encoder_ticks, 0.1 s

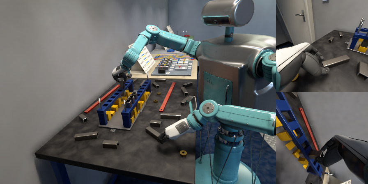R joints 130 31 -127 90 -106 97 -101, 569 -343 140, -31 -44 -85, 79 -62 3, 10, tips 18 30 124, 16 64 125, 7 45 63. L joints 78 58 -85 123 -151 48 -67, 538 137 31, 17 -62 -77, -97 -26 0, 22, tips 15 -21 124, 15 -72 125, 6 -43 74. Torso joints 229. Base. Camera 818 674 502, -30 -87 -39, -93 36 -8
3528,2405,600,3074,841,3152,895,10,18,30,124,16,64,125,7,45,63,2935,2708,1085,3447,328,2599,1283,22,15,-21,124,15,-72,125,6,-43,74,229,0,0,2048

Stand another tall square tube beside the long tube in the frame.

3509,2404,595,3079,829,3142,916,9,19,29,124,17,65,125,7,45,63,2913,2687,1084,3431,296,2599,1298,14,16,-28,123,16,-65,124,6,-44,73,229,0,0,2048
